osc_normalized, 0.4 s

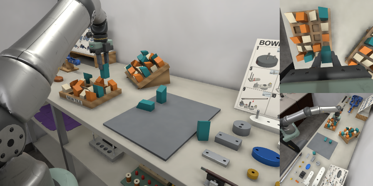R 672 -312 143, 0 0 -100, 52 -86 0, 31. Base. Camera -256 -128 406, 85 -34 -41, -38 -92 -4

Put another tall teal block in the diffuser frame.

[0.001, -0.005, -0.276, 0.001, -0.007, 0.000, 0.99, 0.000, 0.000, 0.000]
